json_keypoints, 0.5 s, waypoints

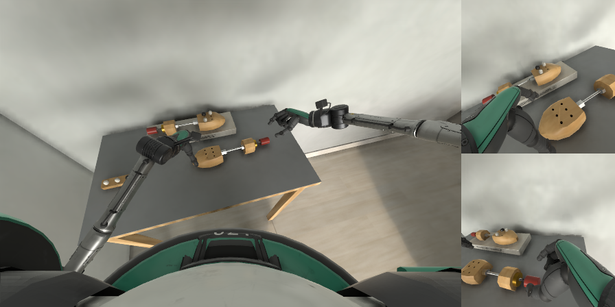R 537 -178 899, -21 72 -66, 96 28 0, 34, tips 15 13 124, 15 80 126, 6 44 74, -10 40 66, -21 39 59. L 435 137 889, 9 -29 -95, -98 -20 -3, 96, tips 15 12 123, 24 -105 125, 7 -107 125, -10 -40 66, -21 -39 59. Base. Head 0 54. Camera 88 -1 1391, 55 0 -83, 0 -100 0
{"right": {"points": [562.0, -265.0, 978.8, 511.6, -185.9, 899.3, 563.0, -171.1, 899.4], "thumb": [15.1, 13.2, 124.0], "index": [15.1, 79.9, 125.5], "middle": [6.2, 43.6, 74.2], "ring": [-10.0, 40.4, 66.0], "little": [-21.0, 39.4, 59.4]}, "left": {"points": [423.7, 171.3, 1003.3, 377.9, 125.1, 887.0, 491.5, 148.1, 890.9], "thumb": [15.0, 12.5, 122.9], "index": [24.1, -104.7, 124.7], "middle": [6.6, -106.6, 125.3], "ring": [-9.8, -40.3, 65.8], "little": [-21.4, -38.6, 59.3]}, "base": [0.0, 0.0, 0.000], "head": [0.002, 0.951]}

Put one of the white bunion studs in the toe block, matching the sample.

{"right": {"points": [560.0, -260.0, 1003.3, 509.1, -181.0, 924.0, 560.6, -166.1, 924.0], "thumb": [15.1, 13.5, 124.0], "index": [15.8, 80.3, 125.6], "middle": [5.9, 43.7, 73.6], "little": [-20.9, 39.7, 59.3]}, "left": {"points": [386.6, 287.2, 1007.0, 336.4, 271.7, 884.5, 451.9, 265.0, 893.0], "thumb": [15.6, 12.3, 123.0], "index": [24.0, -105.4, 124.7], "middle": [6.5, -106.8, 125.3], "ring": [-9.9, -40.5, 65.8], "little": [-21.2, -38.6, 59.3]}}
